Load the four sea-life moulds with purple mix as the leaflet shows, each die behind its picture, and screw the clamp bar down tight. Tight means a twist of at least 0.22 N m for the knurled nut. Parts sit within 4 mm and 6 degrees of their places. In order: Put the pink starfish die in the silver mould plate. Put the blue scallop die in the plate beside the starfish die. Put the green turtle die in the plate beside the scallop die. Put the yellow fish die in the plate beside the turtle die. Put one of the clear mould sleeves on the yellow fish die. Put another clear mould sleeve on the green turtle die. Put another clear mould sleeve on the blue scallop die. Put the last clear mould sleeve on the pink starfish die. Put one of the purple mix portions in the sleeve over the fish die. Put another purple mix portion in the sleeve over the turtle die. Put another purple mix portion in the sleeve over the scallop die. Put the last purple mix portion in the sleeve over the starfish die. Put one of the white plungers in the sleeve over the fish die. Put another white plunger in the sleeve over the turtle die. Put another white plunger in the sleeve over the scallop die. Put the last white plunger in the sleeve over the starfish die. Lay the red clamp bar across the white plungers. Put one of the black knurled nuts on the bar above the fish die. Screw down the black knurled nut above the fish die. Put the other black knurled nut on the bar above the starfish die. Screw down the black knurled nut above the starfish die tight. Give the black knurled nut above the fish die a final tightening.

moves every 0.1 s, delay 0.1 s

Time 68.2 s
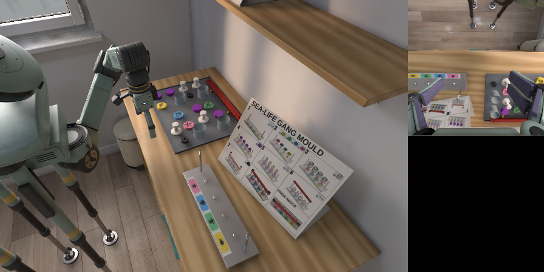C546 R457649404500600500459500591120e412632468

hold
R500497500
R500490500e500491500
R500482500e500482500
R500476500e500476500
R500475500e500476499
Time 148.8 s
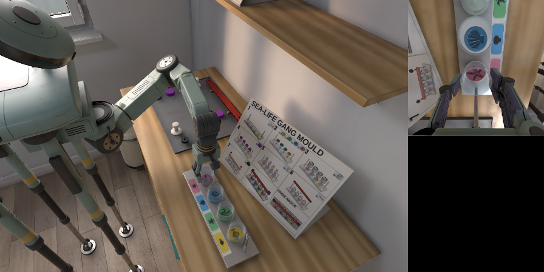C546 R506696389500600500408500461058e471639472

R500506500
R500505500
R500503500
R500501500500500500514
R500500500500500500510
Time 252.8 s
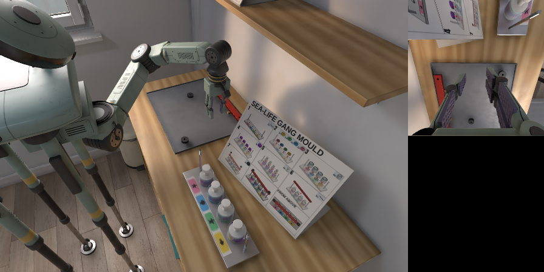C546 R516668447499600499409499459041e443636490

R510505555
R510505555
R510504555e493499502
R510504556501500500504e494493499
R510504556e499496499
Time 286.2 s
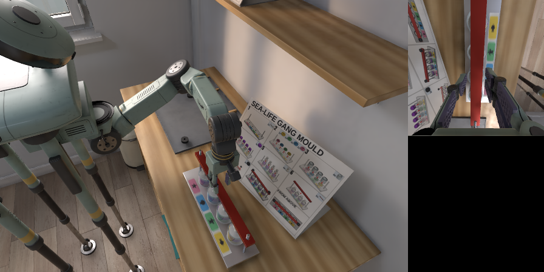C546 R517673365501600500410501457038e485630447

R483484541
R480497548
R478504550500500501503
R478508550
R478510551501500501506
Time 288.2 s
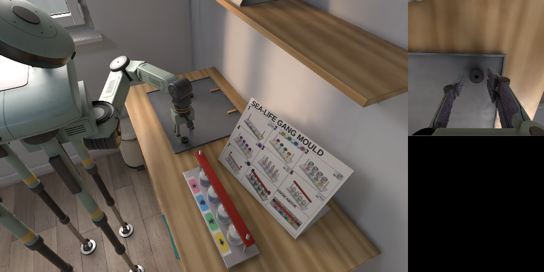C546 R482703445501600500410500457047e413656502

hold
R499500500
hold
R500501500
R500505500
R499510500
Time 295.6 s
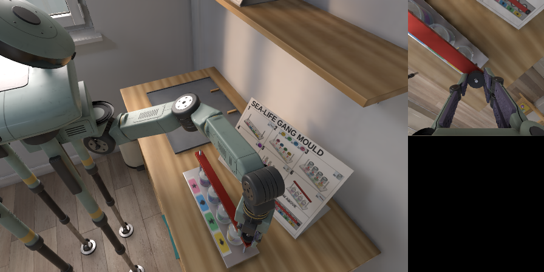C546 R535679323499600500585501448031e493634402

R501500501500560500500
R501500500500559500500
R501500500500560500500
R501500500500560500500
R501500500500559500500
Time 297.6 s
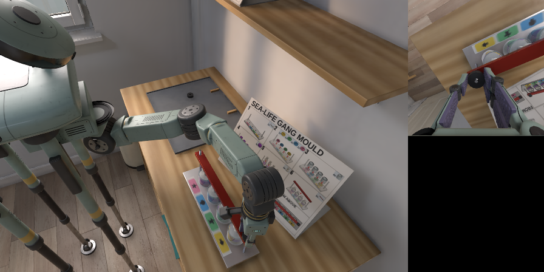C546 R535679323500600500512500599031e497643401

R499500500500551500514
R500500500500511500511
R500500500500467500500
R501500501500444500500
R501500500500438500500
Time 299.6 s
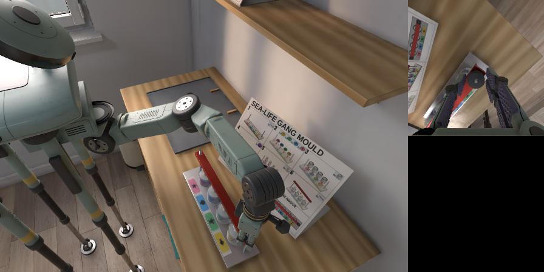C546 R535679323500600500462500408042e493634401

R500500500500440500500
R500499500500440500500
R500500500500439500500e500501500
R500500500500440500500
R500501501500439500500
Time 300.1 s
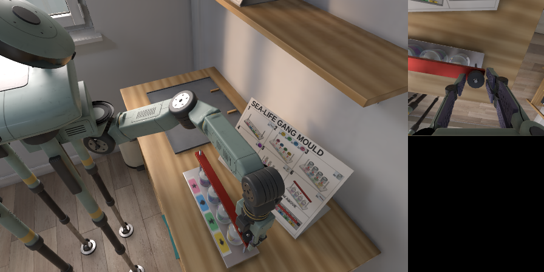C546 R535679323500600500565500424042e492631401

R500499500500440500500
R500499500500447500487
R500500500500488500500
R500500500500533500500
R500501500500556500500
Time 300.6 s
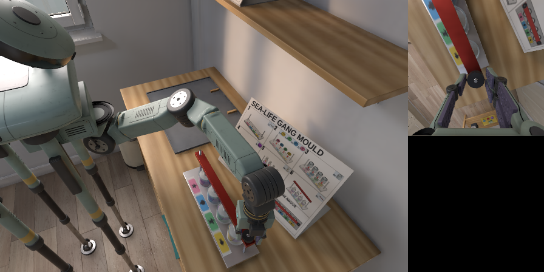C546 R535679323500600500600500496037e491629401

R500500500500561500500
R501500500500560500500
R501500500500561500496
R501500500500561500500
R501500500500560500500
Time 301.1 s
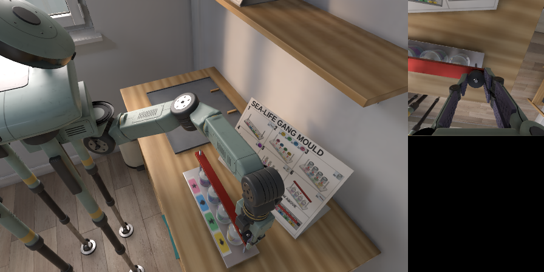C546 R535679323500600501546501411032e493633401

R501500500500561500500
R500500500500562500500
R500500500500561500500
R500500500500560500500
R500500500500560500500
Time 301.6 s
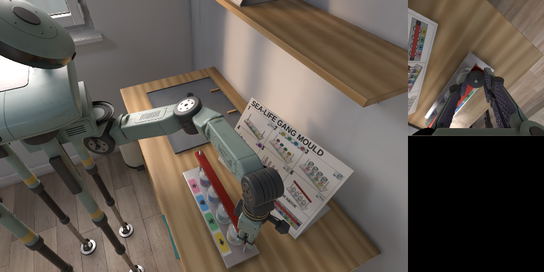C546 R535679323500600501442501419032e494637401

R500500500500560500500
R500500500500561500500
R500500500500562500500
R500500500500560500500
R500500500500561500500
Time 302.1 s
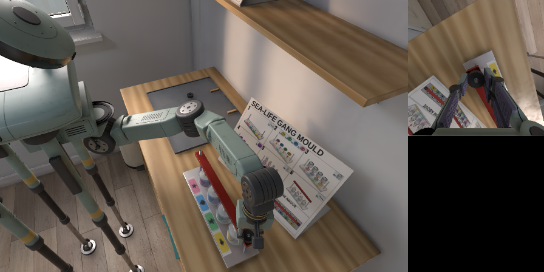C546 R535679323501600500401501514032e496640402

R500500500500561500500
R500500500500560500500
R500500500500560500500
R500500500500561500500
R500500500500560500500
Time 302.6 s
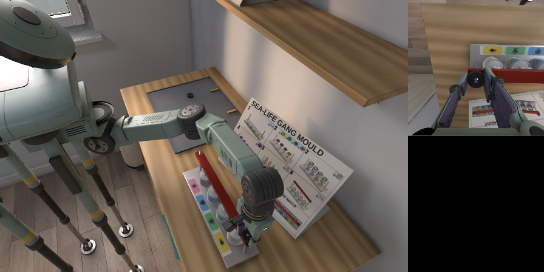C546 R535679323500600500468500595032e497643401

R500500500500561500500
R500500500500561500500
R500500500500557500500
R500500500500537500500
hold
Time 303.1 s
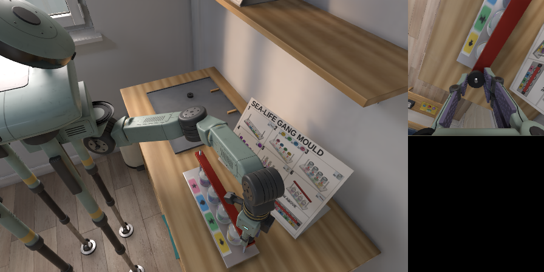C546 R535679323500600500569500573032e497645401

hold
R500500500500500500500
R500500500500496500515
R500500500500476500511
R500500500500454500500
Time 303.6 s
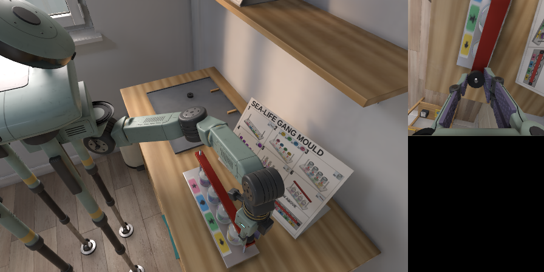C546 R535679323500600500575500566033e497645400

R500500500500442500500
R500500501500439500500
R500499501500439500500
R500500500500440500500e500499501
R500500499500439500500
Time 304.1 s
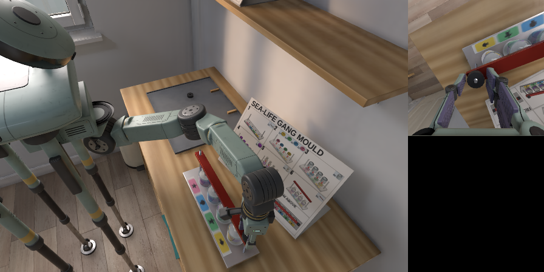C546 R535679323500600500488500599043e496643401

R500500500500440500500
R500500500500440500500
R500500500500439500500
R500500500500440500500
R500499500500440500500
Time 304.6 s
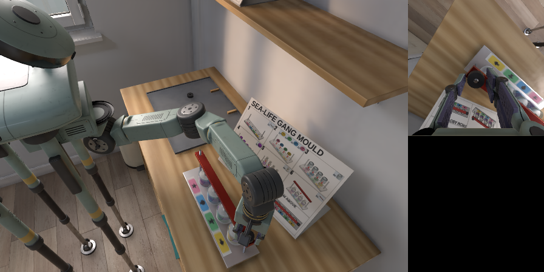C546 R535680323500600500406500534043e496641401

R500500500500440500500
R500500500500439500500
R500500500500438500500
R500500501500440500500
R500500500500440500500
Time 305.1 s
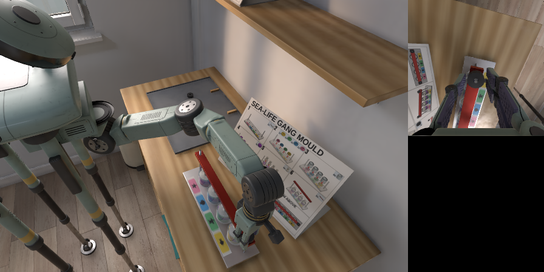C546 R535679323500600501427500432043e495638401

R500500500500439500500
R500499500500439500500
R500500500500439500500
R500500500500440500500
R500500500500440500500
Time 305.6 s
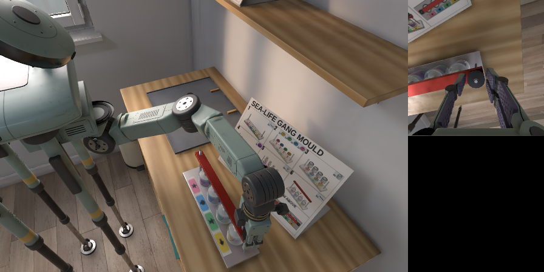C546 R535679323500600500528500404043e493634401

R500500500500440500500
R500500500500440500500
R500500500500439500500
R500500500500446500486
R500499500500489500500
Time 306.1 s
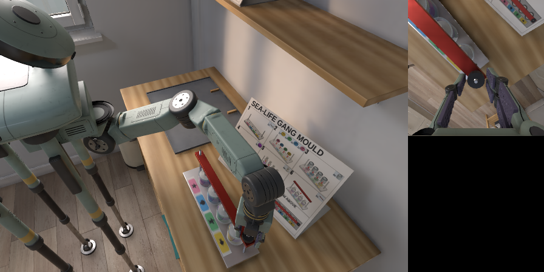C546 R535680323500600500598500480043e491630401

R500500500500533500500
R500500500500556500500
R500501500500560500500
R501501500500561500500
R501501500500562500500
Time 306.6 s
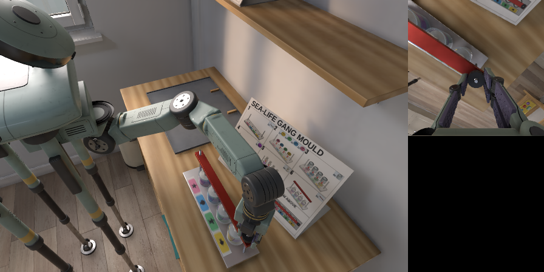C546 R535679323500600500580500440032e492632401

R501501500500561500500
R501501500500561500500
R501501500500560500500
R500500500500561500500
R500500500500561500500
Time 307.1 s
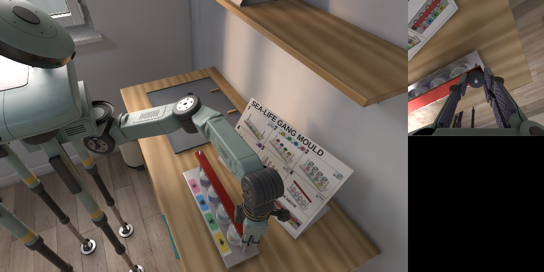C546 R535679323500600501483501402032e494636401

R500500500500561500500
R500500500500561500500
R500500500500560500500
R500500500500561500500
R500500500500562500500
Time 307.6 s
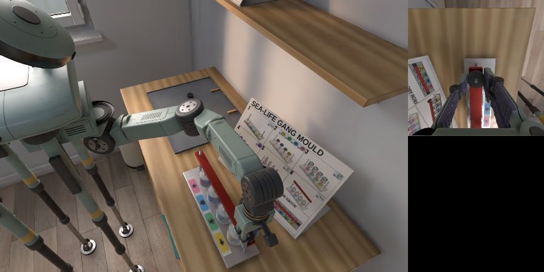C546 R535679323501600500405501470032e495639402

R500500500500561500500
R500500500500561500500
R500500500500562500500
R500501500500561500500
R500501500500560500500
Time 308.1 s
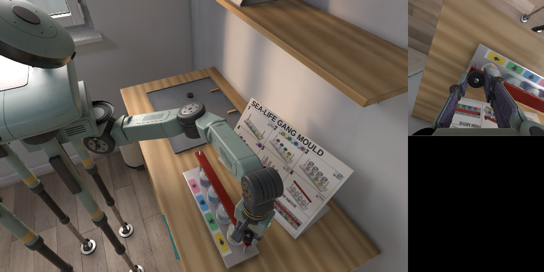C546 R535680323500600500431501572032e496642402

R500501500500560500500
R500500500500562500500
R500500500500561500500
R500500500500561500500
R500500500500554500514
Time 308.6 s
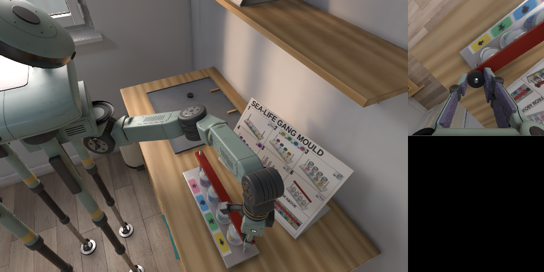C546 R535680323500600500532501595032e497644401

R500500500500512500511
R500500500500468500500e497490503
R500500500500444500500
R500500501500440500500
R500500500500439500500
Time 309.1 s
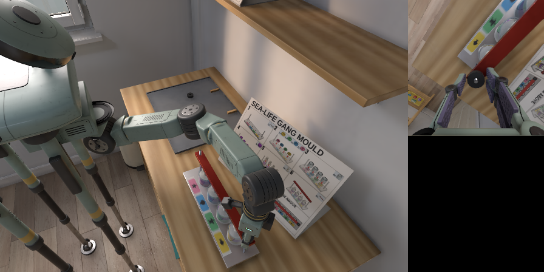C546 R535680323500600500532500595043e496642401

R501500500500439500500
R500500500500439500500
R500500500500438500500
R500499500500438500500
R500500500500439500500
